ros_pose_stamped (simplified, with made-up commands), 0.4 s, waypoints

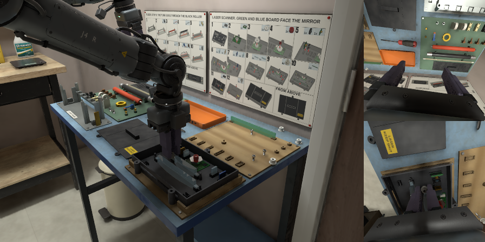R 196 -188 33, 0 0 -100, 100 0 0, 17. L 323 170 235, 19 -2 -98, 12 99 0, 94. Base. Camera -147 -679 385, 56 72 -41, 78 -62 -3
right_pose: {position: {x: 0.1959, y: -0.1885, z: 0.0329}, orientation: {x: 0.708, y: 0.706, z: 0.001, w: 0.000}}
right_gripper: {position: 0.0169}
left_pose: {position: {x: 0.3234, y: 0.1700, z: 0.2352}, orientation: {x: 0.061, y: 0.994, z: -0.005, w: 0.095}}
left_gripper: {position: 0.0940}
base: {forward: 0.0000, left: 0.0000, turn_left: 0.000}

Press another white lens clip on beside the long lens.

right_pose: {position: {x: 0.2112, y: -0.2031, z: 0.0619}, orientation: {x: 0.708, y: 0.706, z: 0.001, w: 0.001}}
left_pose: {position: {x: 0.3234, y: 0.1700, z: 0.2352}, orientation: {x: 0.059, y: 0.994, z: -0.001, w: 0.093}}
base: {forward: -0.0002, left: -0.0004, turn_left: 0.000}
